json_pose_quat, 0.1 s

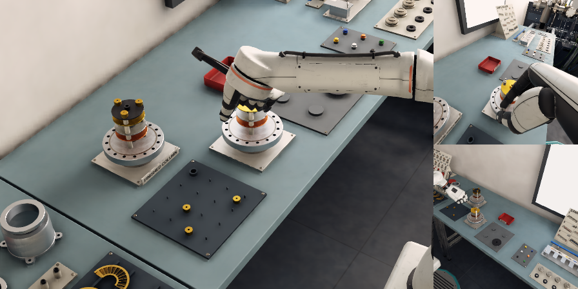R 603 -10 182, 43 2 -90, 4 -100 -1, 0, tips 22 52 176, 23 79 178, 9 65 89, -14 61 80, -31 60 72. Base. Camera 3 968 1079, 41 -63 -66, -86 -51 -5
{"arm": {"position": [0.603, -0.010, 0.182], "rotation": [0.008, -0.975, -0.019, -0.219], "gripper": 0.000, "thumb": [0.022, 0.052, 0.176], "index": [0.023, 0.079, 0.178], "middle": [0.009, 0.065, 0.089], "ring": [-0.014, 0.061, 0.080], "little": [-0.031, 0.060, 0.072]}, "base": [0.000, 0.000, 0.000]}

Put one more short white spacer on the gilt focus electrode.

{"arm": {"position": [0.600, -0.037, 0.195], "rotation": [-0.014, -0.974, 0.061, -0.217], "thumb": [0.023, 0.061, 0.173], "index": [0.024, 0.071, 0.175]}}
